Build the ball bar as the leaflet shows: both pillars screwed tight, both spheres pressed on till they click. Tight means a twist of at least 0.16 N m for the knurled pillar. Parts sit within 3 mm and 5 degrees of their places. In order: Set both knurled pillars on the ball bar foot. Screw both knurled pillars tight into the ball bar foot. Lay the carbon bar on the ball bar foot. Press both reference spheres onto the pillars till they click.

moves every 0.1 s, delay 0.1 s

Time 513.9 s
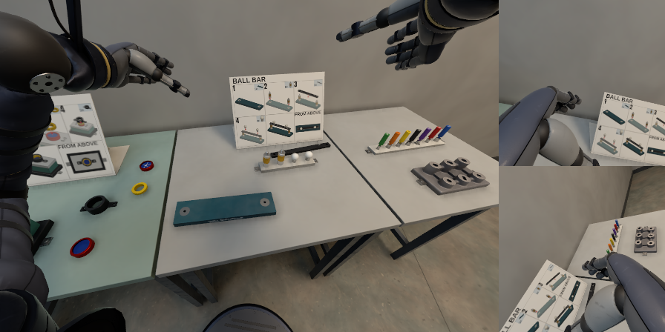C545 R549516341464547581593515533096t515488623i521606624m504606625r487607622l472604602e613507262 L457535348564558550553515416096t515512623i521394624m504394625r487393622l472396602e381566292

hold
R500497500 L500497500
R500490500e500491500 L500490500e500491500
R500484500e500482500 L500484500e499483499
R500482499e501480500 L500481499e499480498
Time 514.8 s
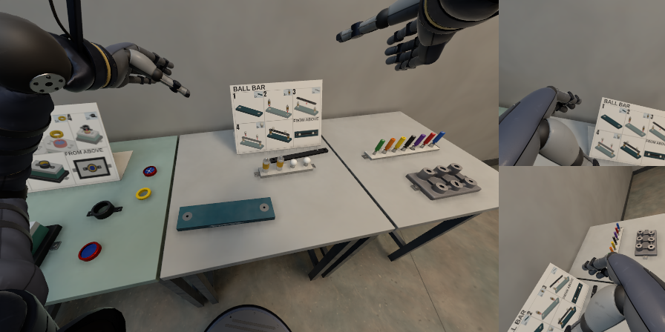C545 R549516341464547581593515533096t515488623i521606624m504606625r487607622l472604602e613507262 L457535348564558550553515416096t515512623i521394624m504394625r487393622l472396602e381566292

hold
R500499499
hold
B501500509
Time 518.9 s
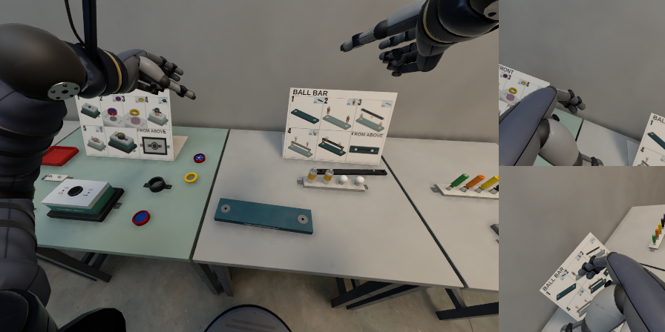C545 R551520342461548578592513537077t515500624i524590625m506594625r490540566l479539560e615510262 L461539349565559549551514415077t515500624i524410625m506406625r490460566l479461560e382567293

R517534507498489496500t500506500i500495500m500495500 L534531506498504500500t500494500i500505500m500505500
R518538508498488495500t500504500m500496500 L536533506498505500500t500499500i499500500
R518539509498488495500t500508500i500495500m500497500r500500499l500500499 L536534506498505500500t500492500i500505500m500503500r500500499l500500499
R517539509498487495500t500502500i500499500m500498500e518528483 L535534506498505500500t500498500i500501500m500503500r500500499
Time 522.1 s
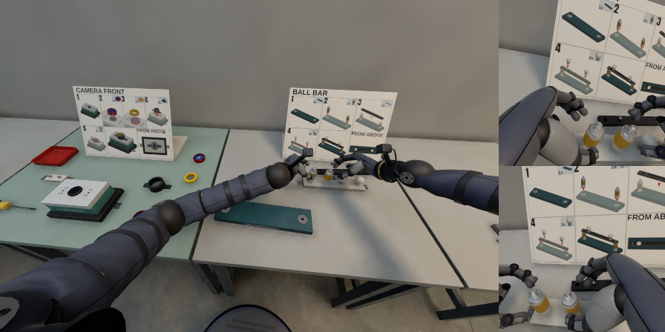C545 R576619361435574517526500597047t515515624i524578625m506578625r490540566l479539559e630552261 L552622362576564512516500401048t515485624i524422625m506422625r490460566l479461559e444606304

R492509501t500504500i500495500m500495500e499509504 L508507500t500496500i500505500m500505500
R494506501t500504500i500495500m500495500e499505504 L506505500t500496500i500505500m500505500
R496503501t500504500i500495500m500495500e499502503 L504503500t500496500i500505500m500505500
R498501500t500504500i500495500m500495500e500500502 Lt500496500i500505500m500505500
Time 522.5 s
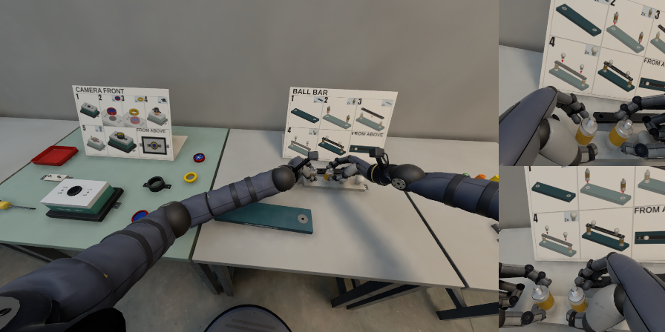C545 R572622361434573518526500597036t515520625i524571625m506571625r490540566l479539559e629554263 L555624362576564512516500401037t515480625i524429625m506429625r490460566l479461559e448607303

Rt500505500i500495500m500495500e500500501 Lt500495500i500505500m500505500
Rt500505500i500495500m500495500 Lt500495500i500505500m500505500
Rt500505500i500495500m500495500 Lt500495500i500505500m500505500
Rt500505500i500495500m500494500 Lt500495500i500506500m500503500
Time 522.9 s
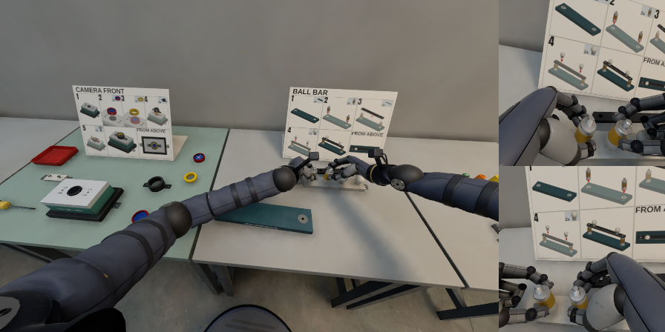C545 R572622361434573518526500597023t515526625i524564626m506565626r490540566l479539559e629554263 L555624362576564513516500401024t515474625i524436626m506435626r490460566l479461559e448607303

Rt499500500i500494500m500499500 Lt499500500i500506500m500500499
Rt500506498i499498499m500497498r500500499 Lt500495499i500502499m500503499
Rt501515496i499495498m500494497r500500497l500500498 Lt501487497i499505498m500507498r500500498l500500499
Rt502523493i498492497m500491496 Lt502478494i498508497m500510497r500500497l501500497
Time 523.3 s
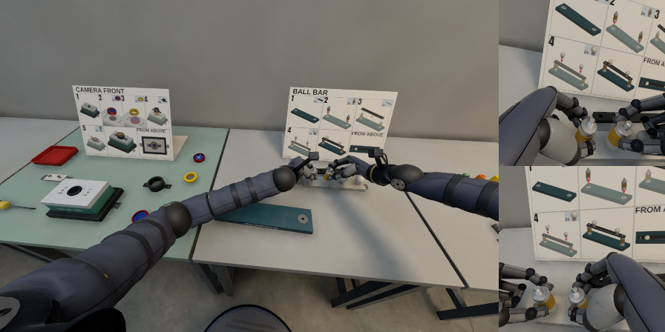C545 R572622361434573518526500597022t515526624i524562626m506563625r490540566l479539559e629554263 L555624362576564513516500401022t515474625i524438626m506436625r490460566l479461559e448607303

Rt502522493i498490497m499490496r500500497l501500497 Lt502477493i498510497m500510496
R500498500t502522493i498489496m499489495r500500497 L500498500t502477492i498511496m500512495r500500497l501499497
R500494500r500500497l501501498 L500491500t502478493i498512496r500500497
R500489499r500500497l500500498 L498483499m499512495l500500498e497491505
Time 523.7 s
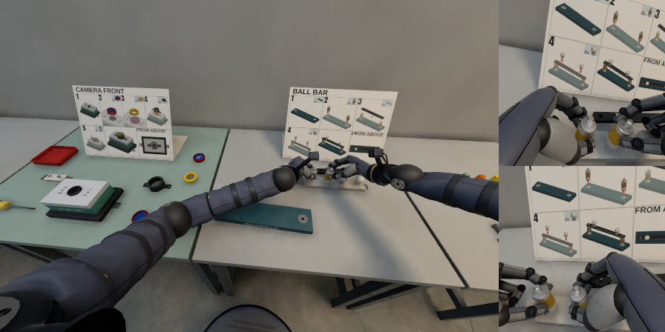C545 R572621361434573518526500597019t515528624i523562625m506563625r490540562l479540556e629554263 L555623362576564512516500401020t515472624i524438625m507437625r490460562l479460555e448607303

R498486498m500489496r500500497l500500498 L490478495r500500497l500500498
R496484495 L479477491500501500500
R493481491r500501497l500501498 L465480487500502500500r500499497l500499498
R489478487500499500500 L456485483500504500500e454498499
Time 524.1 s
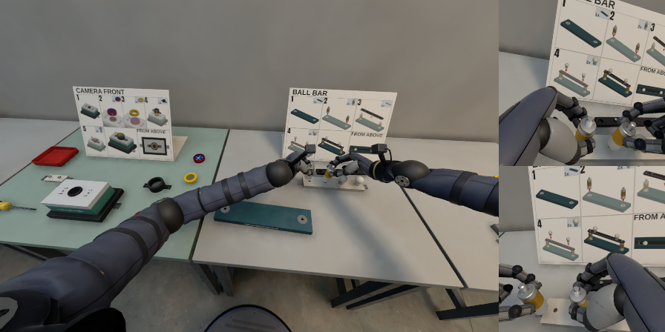C545 R571617359434573518526500597019t515528624i523562625m506563625r490540559l479540554e630553261 L549616359576564512515500401020t515472625i523438625m506437625r490460559l479460553e443605305

R483484480500498500500 L452492481500505500500e447497495
R480490474500498500500r500501499l500501499 L450497481500506500500r500499498l500499498e444496489
R478496472500497500500 L450500480500507500500e443494485
R477499471500496500500 L451500480500507500500e443490482
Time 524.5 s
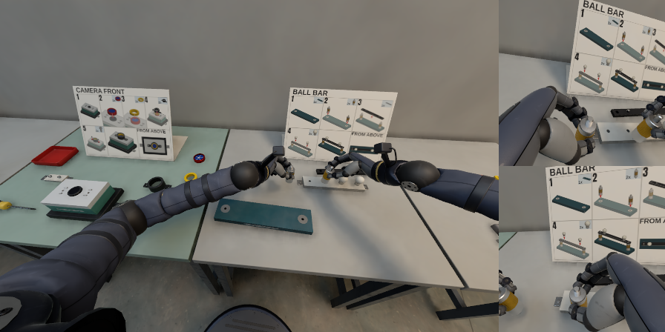C545 R565610350434573516524500597019t515528624i523562625m506563625r490541557l478541552e633552255 L528612351576564507508500400020t515472625i523438625m506437625r490459557l478459551e422604302

R477501471r499501499l500501499 L450500481499507500500r499498499e444485479
R478500471500497501500 L450500481499507500500e444480475
R478500470500496500500 L450501480500507500500e445475472
R477500471500496500500 L451500480500507500500e447470470
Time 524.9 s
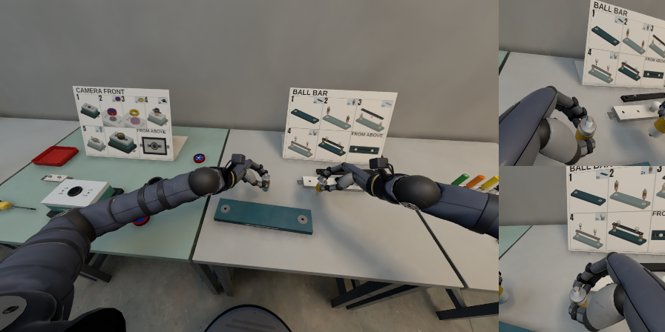C545 R554611335433573513518500598019t515528624i523562625m506563625r490542556l478542551e635555248 L504613340577564498497500400020t515472625i523438625m506437625r490457556l478458551e392595289

R477501472500497500500 L451501481500506500500e451466467
R479503473500497500500 L453502482500505499500e457463466
R483506477 L459506484499504500500
R486509481499498501500 L465509486499503500500
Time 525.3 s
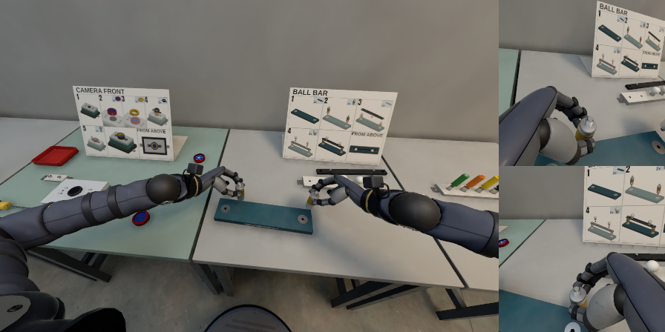C545 R546611325433573510514499599019t515528624i523562625m506563625r490542556l478542551e636557246 L486613333576564493490500400020t515472625i523438625m506437625r490457556l478458551e377584277

R490509486 L473509489500503500500
R492507491 L480508492
R496504495 L489504496
hold
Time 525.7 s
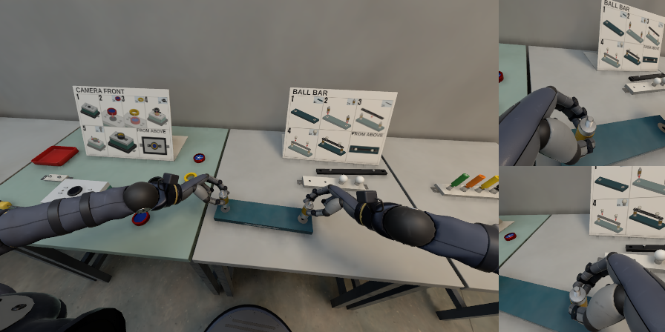C545 R541615319432573509513500599019t515528624i523562625m506563625r490542556l478542551e635560246 L476617328576564490487500401020t515472625i523438625m506437625r490457556l478458551e368574267

hold
hold
R499502502500500497500 L502504502501500503500
R499505503500500494500 L502507503502500505500
